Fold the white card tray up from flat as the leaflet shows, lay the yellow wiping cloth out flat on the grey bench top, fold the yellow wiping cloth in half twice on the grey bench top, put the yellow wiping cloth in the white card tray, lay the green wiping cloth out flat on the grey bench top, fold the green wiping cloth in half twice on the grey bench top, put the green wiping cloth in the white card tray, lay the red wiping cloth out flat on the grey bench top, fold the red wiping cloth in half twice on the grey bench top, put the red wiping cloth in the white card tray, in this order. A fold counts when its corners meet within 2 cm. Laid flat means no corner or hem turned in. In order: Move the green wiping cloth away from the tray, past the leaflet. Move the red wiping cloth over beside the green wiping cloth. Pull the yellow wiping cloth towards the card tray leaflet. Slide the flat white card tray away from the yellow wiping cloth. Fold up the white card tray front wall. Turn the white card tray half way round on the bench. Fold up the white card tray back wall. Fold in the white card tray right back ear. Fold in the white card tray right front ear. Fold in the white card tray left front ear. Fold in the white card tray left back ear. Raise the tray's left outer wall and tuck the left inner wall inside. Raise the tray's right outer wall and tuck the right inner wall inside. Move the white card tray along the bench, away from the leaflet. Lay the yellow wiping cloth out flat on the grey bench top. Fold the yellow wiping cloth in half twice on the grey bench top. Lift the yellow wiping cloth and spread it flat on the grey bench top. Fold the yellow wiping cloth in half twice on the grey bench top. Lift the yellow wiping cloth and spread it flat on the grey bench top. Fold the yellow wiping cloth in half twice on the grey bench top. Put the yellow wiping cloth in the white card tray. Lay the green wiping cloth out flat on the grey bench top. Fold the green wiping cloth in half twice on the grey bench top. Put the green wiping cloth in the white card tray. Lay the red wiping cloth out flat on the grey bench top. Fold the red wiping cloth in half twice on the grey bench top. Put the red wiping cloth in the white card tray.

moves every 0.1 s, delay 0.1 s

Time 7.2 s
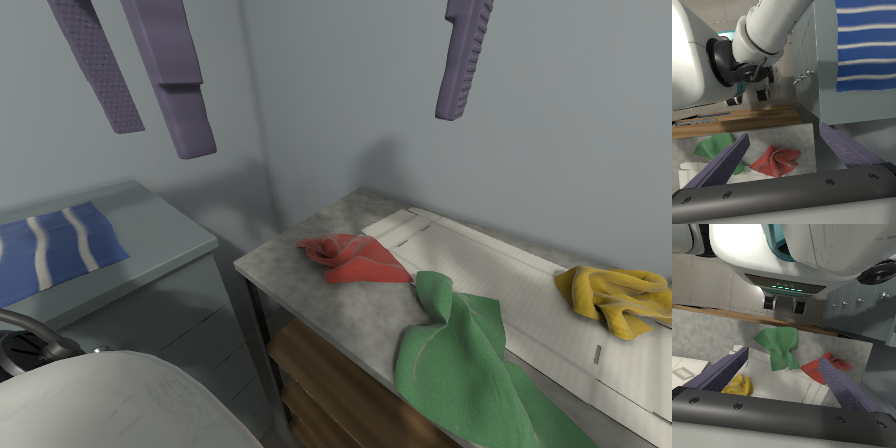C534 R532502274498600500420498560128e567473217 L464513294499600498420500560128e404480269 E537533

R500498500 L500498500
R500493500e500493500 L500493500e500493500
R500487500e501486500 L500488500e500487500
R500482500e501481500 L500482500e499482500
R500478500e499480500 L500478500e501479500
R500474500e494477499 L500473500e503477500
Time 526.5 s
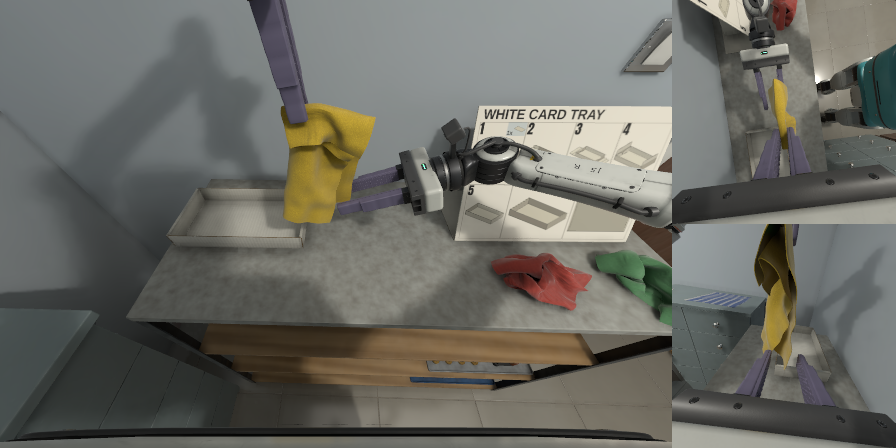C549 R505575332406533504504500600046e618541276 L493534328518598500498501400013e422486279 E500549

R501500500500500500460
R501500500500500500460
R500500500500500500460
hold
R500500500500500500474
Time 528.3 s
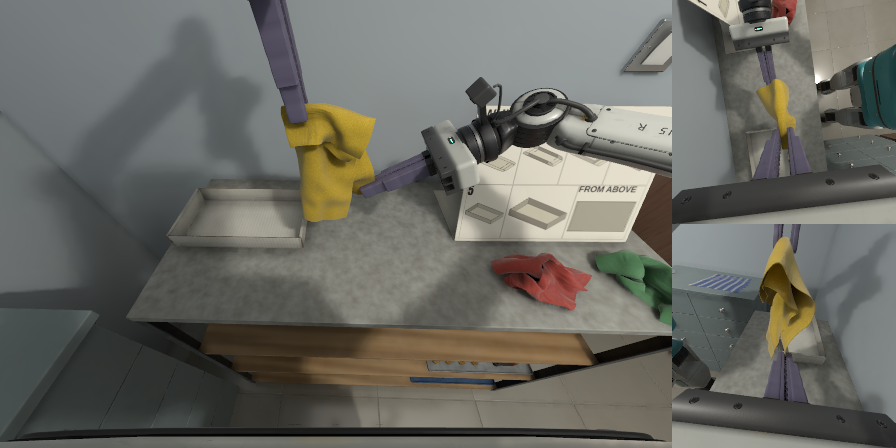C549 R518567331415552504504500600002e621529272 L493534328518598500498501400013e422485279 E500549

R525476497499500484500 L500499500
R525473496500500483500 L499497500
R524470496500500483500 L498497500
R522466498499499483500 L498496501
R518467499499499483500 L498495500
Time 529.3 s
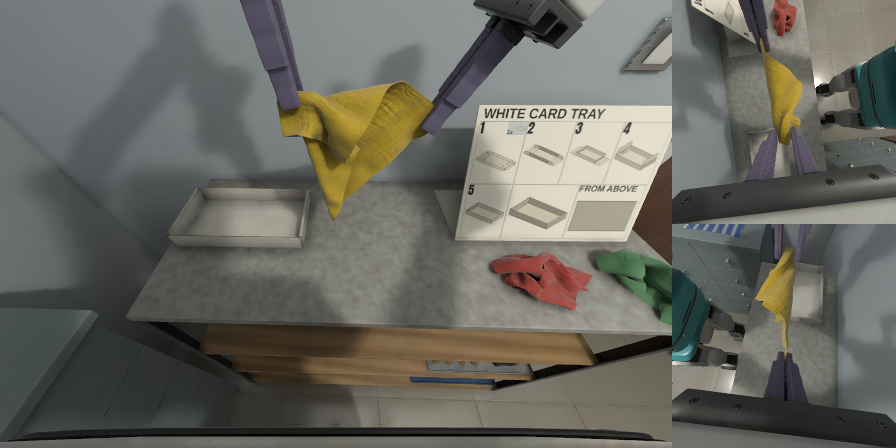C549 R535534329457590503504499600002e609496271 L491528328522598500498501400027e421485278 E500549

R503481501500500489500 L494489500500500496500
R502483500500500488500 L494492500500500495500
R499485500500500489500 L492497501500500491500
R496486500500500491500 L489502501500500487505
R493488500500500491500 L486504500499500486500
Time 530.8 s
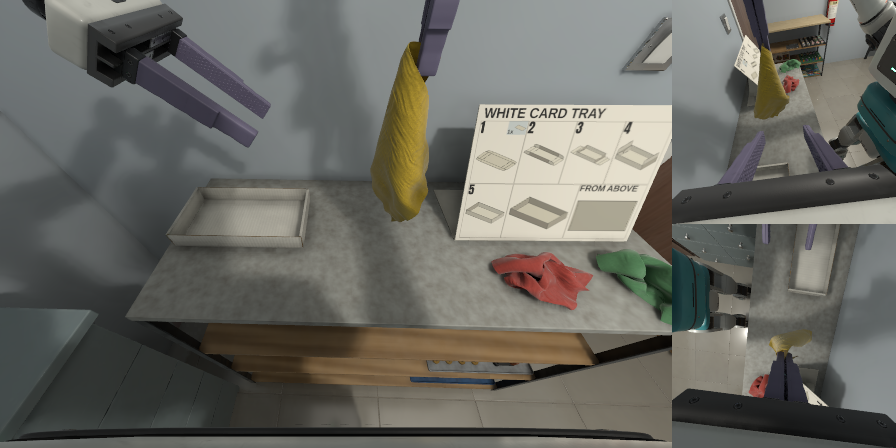C549 R529518329499600503503497600002e576480276 L479535327580560500499501400070e382513266 E500549

L507532501500500482500
L508534501500500482500e491530493
L507532501500500484500
L504520501500500490500
L501507500
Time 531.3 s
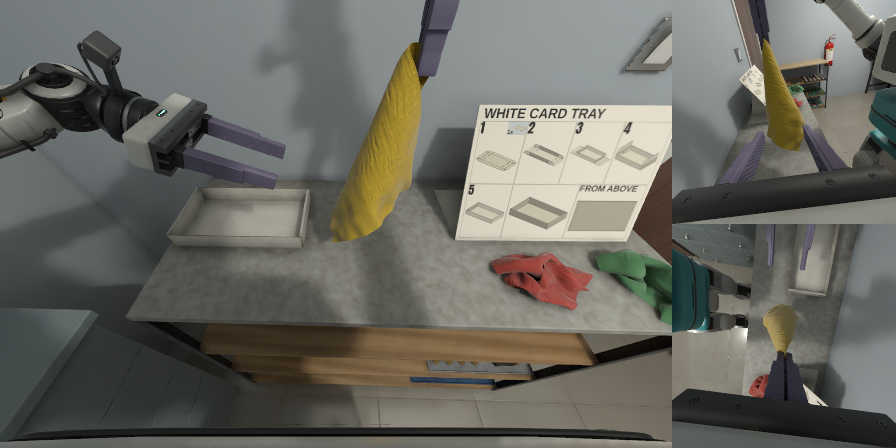C549 R529518329499600503503497600002e576480276 L482550327594535500499501400070e376530261 E500549

hold
hold
hold
hold
hold
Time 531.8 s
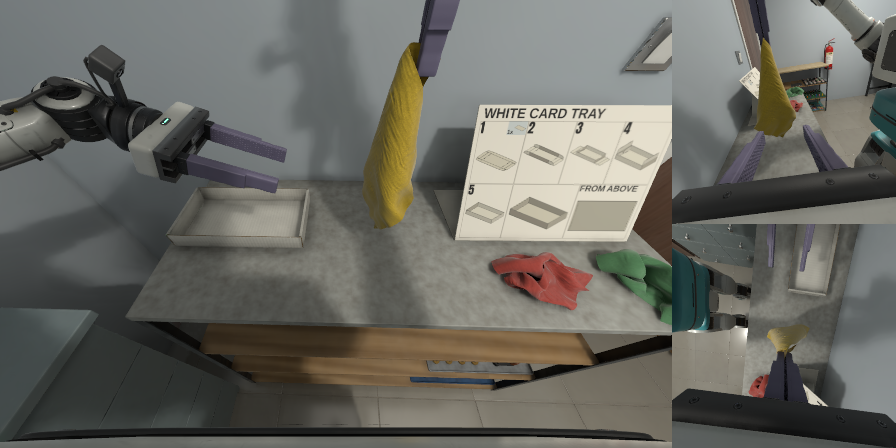C549 R529518329499600503503498600002e576480276 L482552327595532500499501400070e375532261 E500549

hold
hold
hold
hold
hold
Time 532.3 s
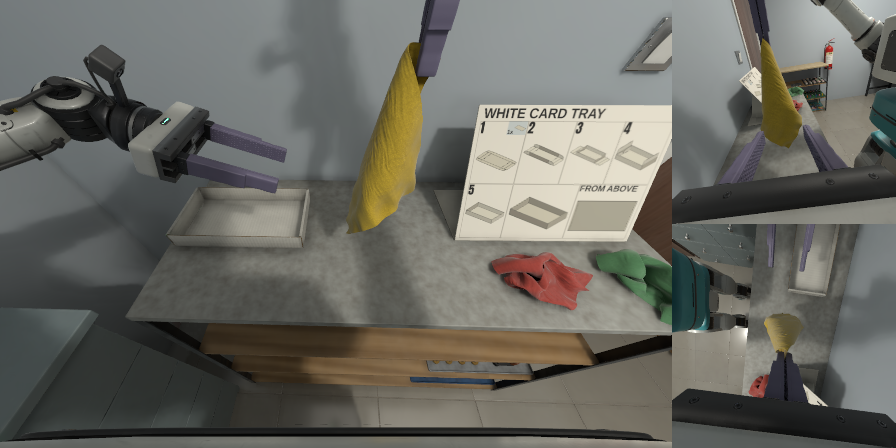C549 R529518329499600503503498600002e576480276 L482552327595532500499501400070e375532261 E500549

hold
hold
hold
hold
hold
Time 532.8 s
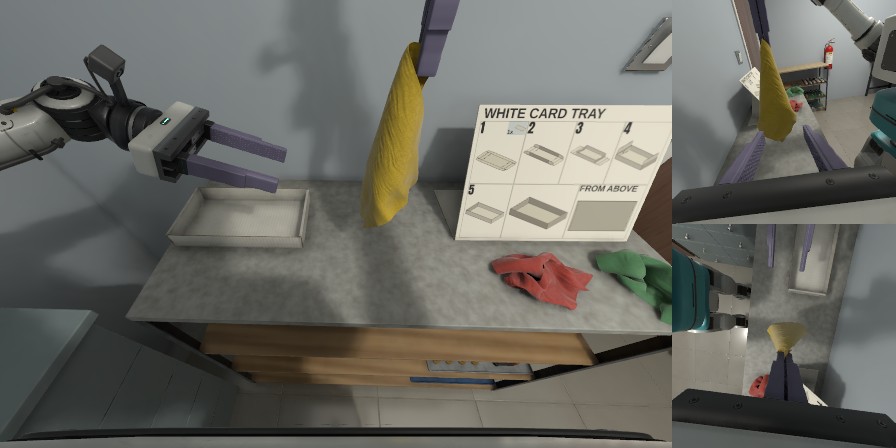C549 R529518329499600503503498600002e576480276 L482551327595532500499501400070e375532261 E500549

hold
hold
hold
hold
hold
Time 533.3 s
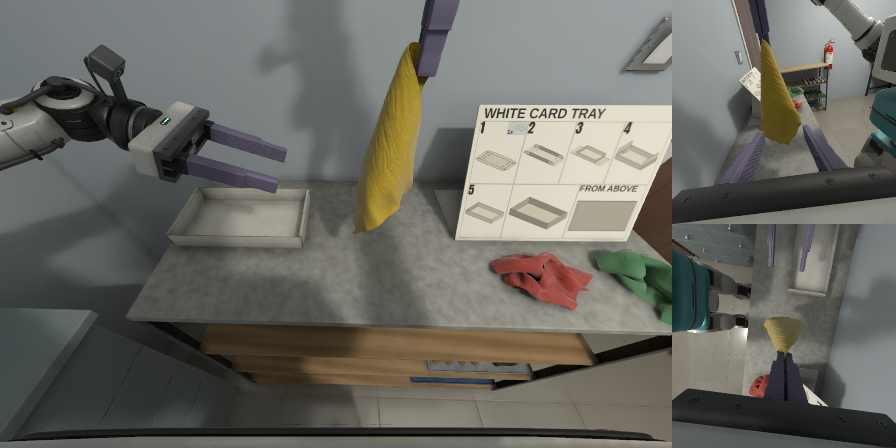C549 R529518329499600503503498600002e576480276 L482551327595532500499501400070e375532261 E500549

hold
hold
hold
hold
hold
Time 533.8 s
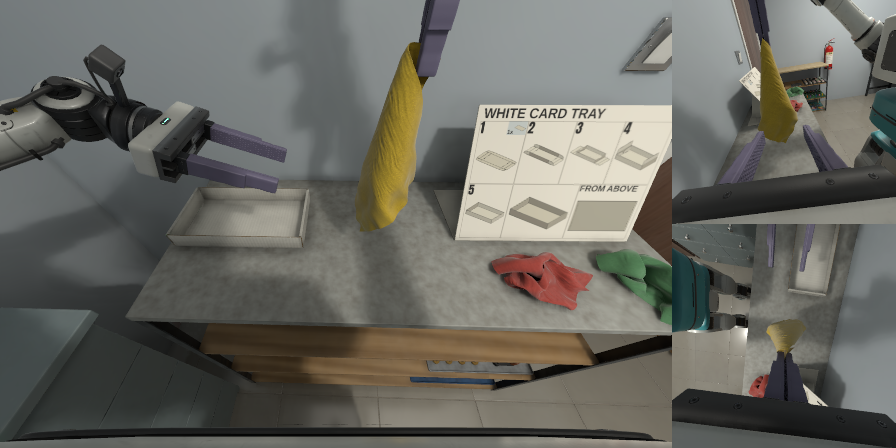C549 R529518329499600503503498600002e576480276 L482551327595532500499501400070e375532261 E500549

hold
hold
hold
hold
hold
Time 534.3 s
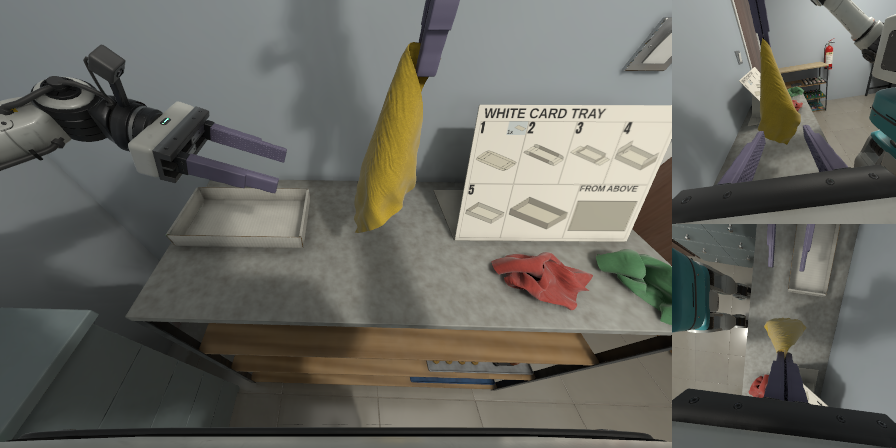C549 R529518329499600503503498600002e576480276 L482551327595532500499501400070e375532261 E500549

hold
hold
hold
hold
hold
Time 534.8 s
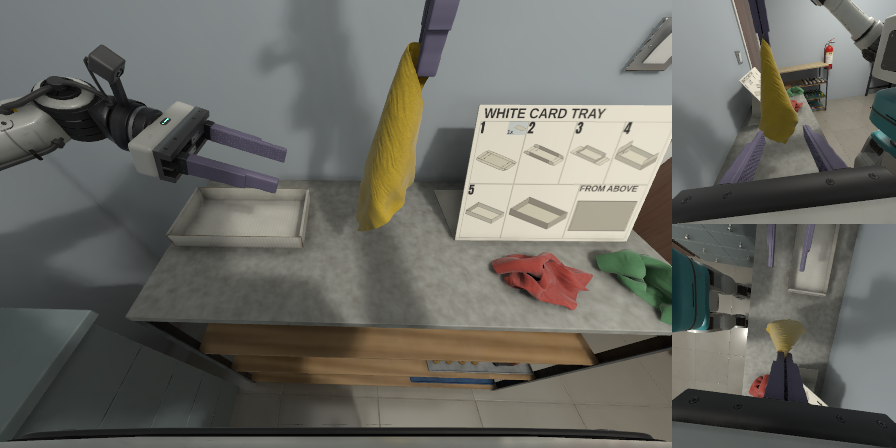C549 R529518329499600503503498600002e576480276 L482551327595532500499501400070e375532261 E500549

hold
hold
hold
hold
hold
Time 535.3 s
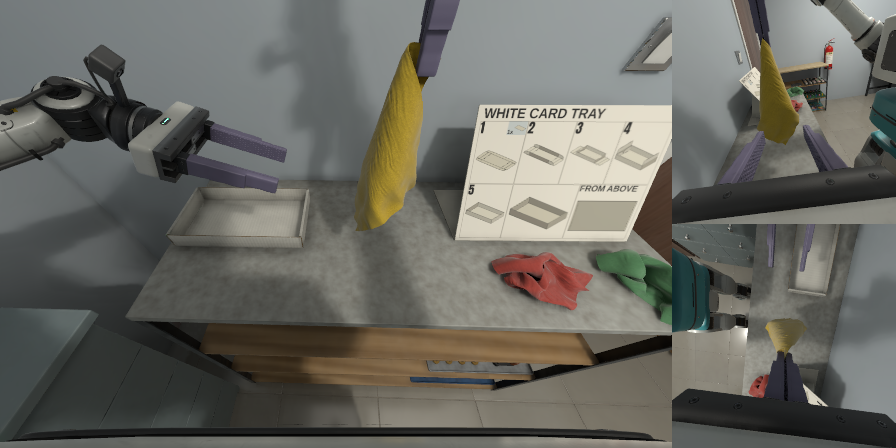C549 R529518329499600503503498600002e576480276 L482551327595532500499501400070e375532261 E500549

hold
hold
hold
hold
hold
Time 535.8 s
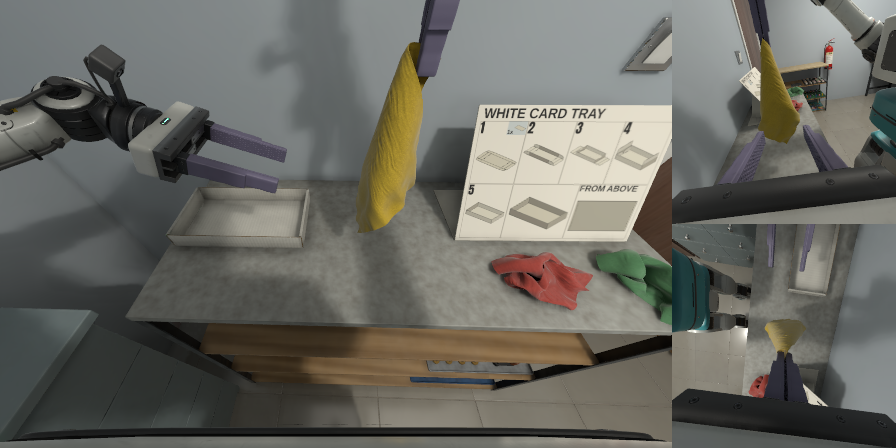C549 R529518329499600503503498600002e576480276 L482551327595532500499501400070e375532261 E500549

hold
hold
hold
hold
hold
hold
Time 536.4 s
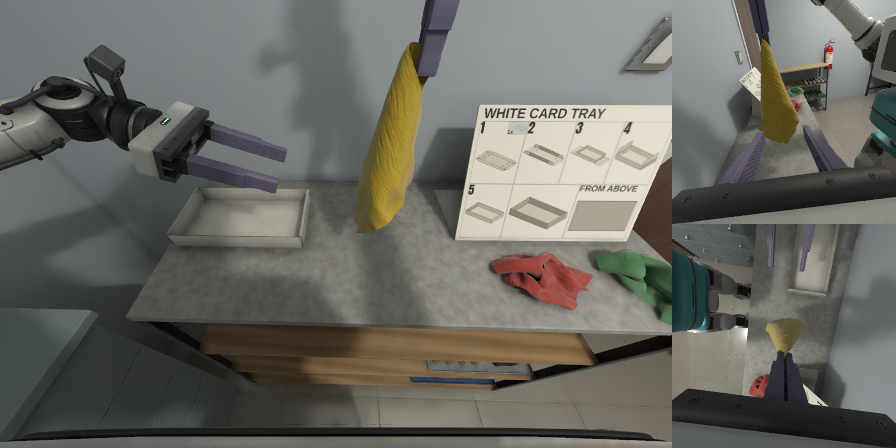C549 R529518329499600503503498600002e576480276 L482551327595532500499501400070e375532261 E500549

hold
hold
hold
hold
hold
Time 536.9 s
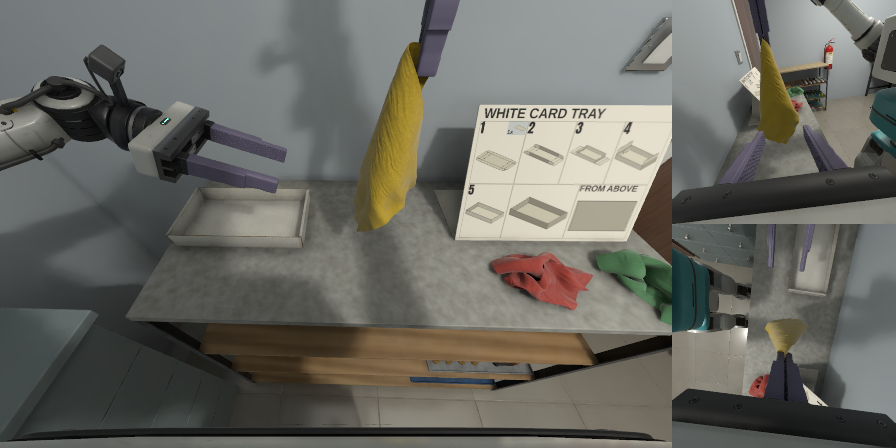C549 R529518329499600503503498600002e576480276 L482551327595532500499501400070e375532261 E500549

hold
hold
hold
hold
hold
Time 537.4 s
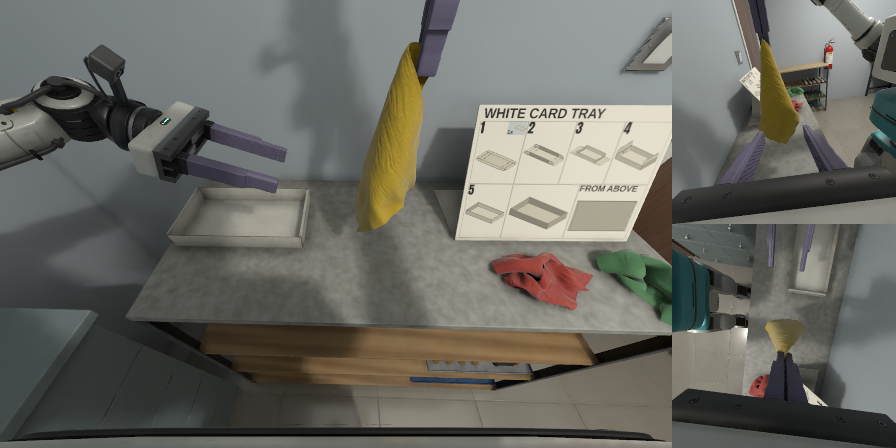C549 R529518329499600503503498600002e576480276 L482551327595532500499501400070e375532261 E500549

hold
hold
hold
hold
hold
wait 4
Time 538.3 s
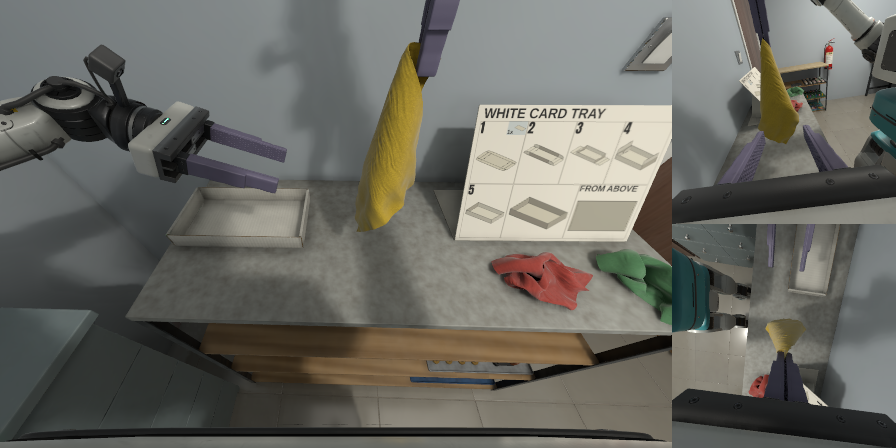C549 R529518329499600503503498600002e576480276 L482551327595532500499501400070e375532261 E500549

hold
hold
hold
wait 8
R500500500500507500500
R500500500500515500500e497496496
